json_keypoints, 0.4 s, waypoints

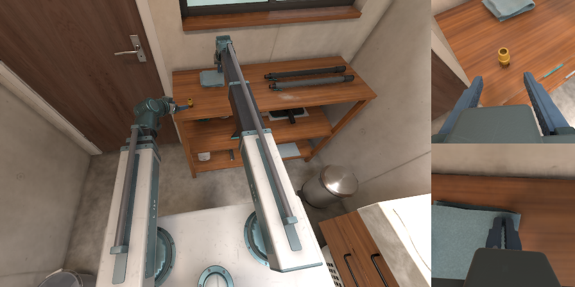R 960 -179 893, 42 -3 -91, -6 -100 0, 4. L 641 68 958, 67 -38 -64, -50 -87 0, 60. Camera 31 -10 1558, 53 -8 -85, -15 -99 0
{"right": {"points": [910.1, -175.6, 1001.9, 961.1, -166.6, 893.0, 959.7, -190.8, 893.0]}, "left": {"points": [560.9, 114.2, 1034.6, 621.6, 33.4, 958.6, 661.0, 102.6, 958.3]}}

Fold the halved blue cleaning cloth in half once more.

{"right": {"points": [918.5, -176.2, 998.0, 961.9, -165.1, 885.9, 960.3, -192.2, 885.9]}, "left": {"points": [560.9, 114.4, 1034.4, 621.6, 33.6, 958.4, 661.1, 102.9, 958.2]}}
